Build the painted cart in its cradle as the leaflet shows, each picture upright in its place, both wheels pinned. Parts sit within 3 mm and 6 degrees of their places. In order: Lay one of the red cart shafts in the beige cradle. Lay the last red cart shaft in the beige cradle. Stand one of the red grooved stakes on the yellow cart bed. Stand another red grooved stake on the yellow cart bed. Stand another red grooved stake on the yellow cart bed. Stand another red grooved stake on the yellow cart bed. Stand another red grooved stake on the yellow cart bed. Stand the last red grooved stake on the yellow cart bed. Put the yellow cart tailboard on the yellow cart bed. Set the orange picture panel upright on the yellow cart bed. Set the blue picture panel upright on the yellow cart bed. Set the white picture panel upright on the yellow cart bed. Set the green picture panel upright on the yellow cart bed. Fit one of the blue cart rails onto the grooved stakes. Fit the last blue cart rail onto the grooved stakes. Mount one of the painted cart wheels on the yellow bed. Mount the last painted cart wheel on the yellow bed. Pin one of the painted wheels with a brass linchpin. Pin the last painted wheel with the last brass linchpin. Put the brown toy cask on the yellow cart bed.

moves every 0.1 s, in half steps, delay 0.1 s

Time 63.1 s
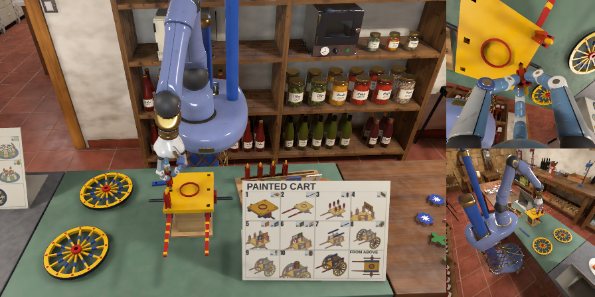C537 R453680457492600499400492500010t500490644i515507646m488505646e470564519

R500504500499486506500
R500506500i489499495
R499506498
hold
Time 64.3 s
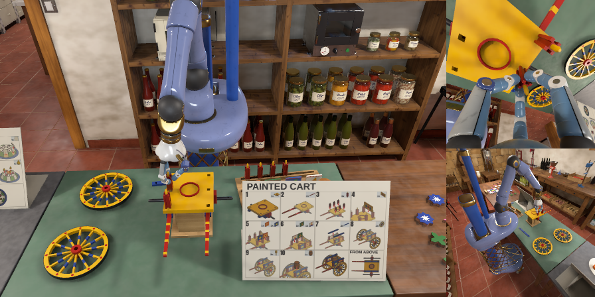C537 R453684457490599498401490495010t500490644i515507645m488505645e471566516

R502510499
R500508500
hold
hold
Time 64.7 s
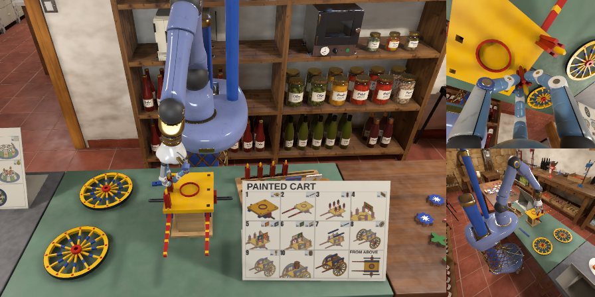C537 R454685457490599498401490495010t500490644i515507645m488505645e471566515

hold
Ri494500498m506499498
Rt500501500i499500500m501500500
Rt500499500i501500500m499500500
Rt500498500i501501500m499501500
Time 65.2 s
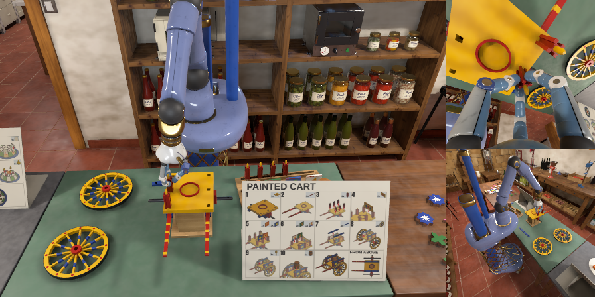C537 R454685457490599498401490495012t500490644i517507646m487506646e471566515

Rt500497500i502501499m499501499
Rt500496500i502502499m498502499
Rt500490501i507505500m492506500
Rt500489502i506505501
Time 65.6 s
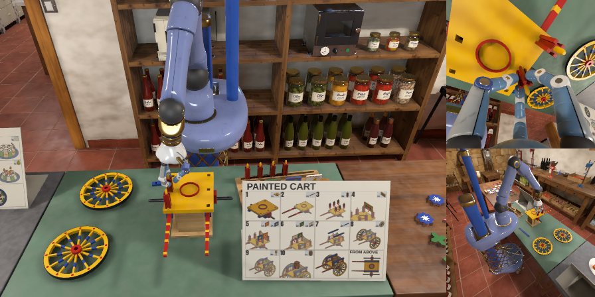C537 R454685456490599498401490495024t500483645i521510645m483509645e471566515

Rt500491502i503504501m494505501
Ri499501501
R503484501t500498501
R505458504
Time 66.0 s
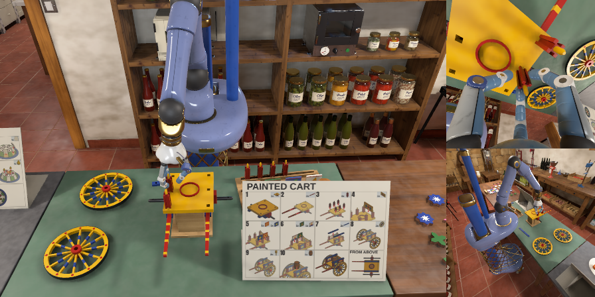C537 R454684456490599498401490495033t500476646i522513647m479512646e471566516

R526454515t500499500
R559476529501498497500
R582500541
R590514550502498496500
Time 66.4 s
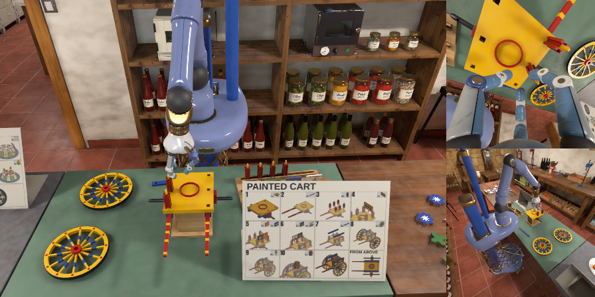C537 R465679462491600497401491494033t500475646i521512647m479512646e474562524

R591520554
R593520557502498496500
R593520557
R591522554502498496500
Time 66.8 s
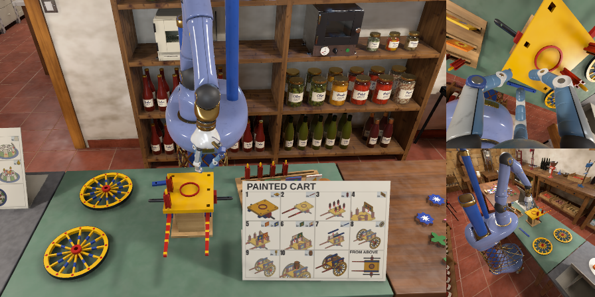C537 R485683473493600498401493492033t500475646i521512647m479512646e478561529

R589522551
R589522551501500494500
R591522551501498494500
R592520553501498494500
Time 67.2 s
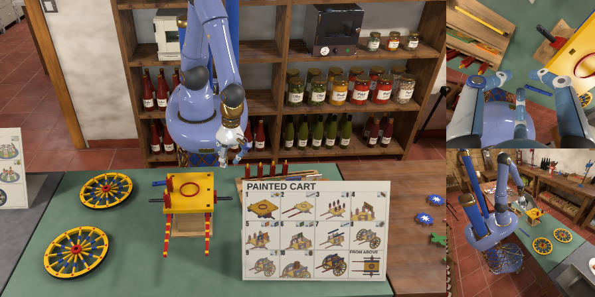C537 R504688483495600499400495491033t500475646i521512647m479512646e485562529

R594518552502498496500
R594518552502498496500
R593520550501498494500
R591522551501498494500
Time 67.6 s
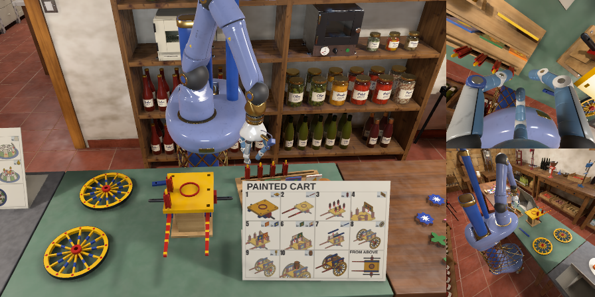C537 R527692495498600499401497490033t500475646i521512647m479512646e494564529

R592522553
R593520555501500494500
R591520551501498494500
R585520546501498494500
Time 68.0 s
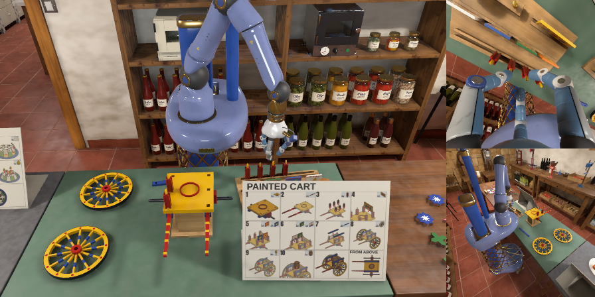C537 R547697506500600500401500489033t500475646i521512647m479512646e505569530

R569528535
R541540519
R517538508
R504520502
